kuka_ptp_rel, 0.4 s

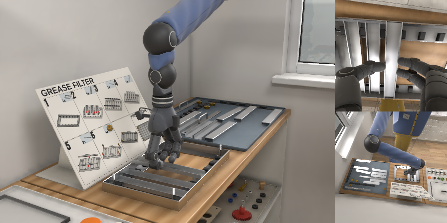R joints 90 5 -112 100 -68 -4 -92, 634 140 36, 0 0 -100, 10 -99 0, 26, tips 0 -24 159, 15 24 160, -15 24 160. Torso joints 844. Base. Camera 56 973 488, 54 -80 -28, -83 -56 -1

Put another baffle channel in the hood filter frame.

PTP_REL {A1 -0.56, A2 -0.13, A3 -0.36, A4 -0.50, A5 0.35, A6 -0.43, A7 -0.35}
GRIP(11.0)
SET_thumb({thumb_x 0.0, thumb_y 1.0, thumb_z 0.0})
SET_index({index_x 0.0, index_y -1.0, index_z 0.0})
SET_middle({middle_x 0.0, middle_y -1.0, middle_z 0.0})
